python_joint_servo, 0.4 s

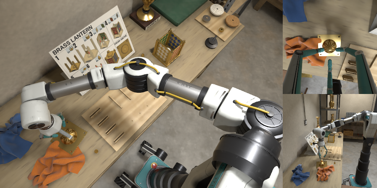R joints 72 0 -81 56 -111 87 -12, 565 139 899, 0 -1 -100, -39 -92 1, 47, tips 0 -30 199, 26 15 199, -26 15 199. Torso joints 449. Base. Camera 243 101 1808, 16 -34 -93, -80 -60 9
arm.servo_j([1.255, -0.003, -1.413, 0.972, -1.929, 1.525, -0.212])
arm.gripper.move(0.047)
arm.move_thumb(0.000, -0.030, 0.199)
arm.move_index(0.026, 0.015, 0.199)
arm.move_middle(-0.026, 0.015, 0.199)
torso.move(0.449)
base.move(0.000, 0.000, 0.000)

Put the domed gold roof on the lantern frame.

arm.servo_j([1.244, -0.001, -1.418, 0.973, -1.938, 1.505, -0.210])
arm.move_middle(-0.026, 0.015, 0.200)
